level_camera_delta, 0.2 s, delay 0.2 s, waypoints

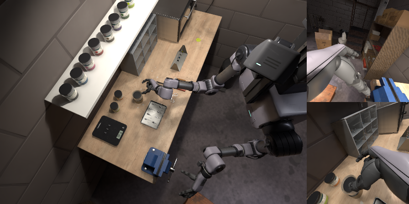R -141 1121 597, -79 61 0, 7 8 99, 47, tips 15 4 124, 24 88 126, 5 44 74, -11 40 66, -27 38 60. L 91 1102 -18, -76 65 6, 11 3 99, 96, tips 15 12 123, 26 -105 124, 5 -106 125, -16 -106 122, -40 -102 103. Base. Camera 2167, -6 92 40, 100 6 0

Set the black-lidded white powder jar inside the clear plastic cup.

R552479519500500500501t500500500i500501500m500500500r500500500l500500500 L500500500500500500500 B500500500
